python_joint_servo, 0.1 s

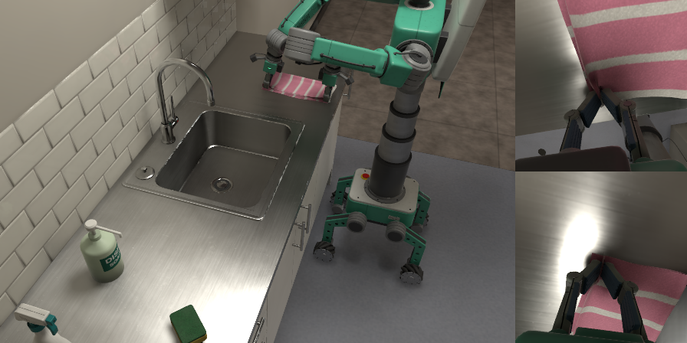R joints 107 -18 44 60 -57 -53 65, 578 89 16, 20 0 -98, 1 -100 0, 3. L joints 107 20 59 132 -99 -63 110, 316 101 13, 6 0 -100, 0 -100 0, 4. Torso joints 369. Base. Camera 55 1718 1124, 24 -69 -69, -95 -32 -1
right.servo_j([1.861, -0.316, 0.766, 1.048, -0.998, -0.928, 1.129])
right.gripper.move(0.003)
left.servo_j([1.859, 0.348, 1.036, 2.296, -1.719, -1.093, 1.928])
left.gripper.move(0.004)
torso.move(0.369)
base.move(0.000, 0.000, 0.000)

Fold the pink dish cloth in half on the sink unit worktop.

right.servo_j([1.861, -0.316, 0.766, 1.047, -0.998, -0.929, 1.129])
right.gripper.move(0.000)
left.servo_j([1.857, 0.346, 1.035, 2.295, -1.722, -1.092, 1.928])
left.gripper.move(0.000)
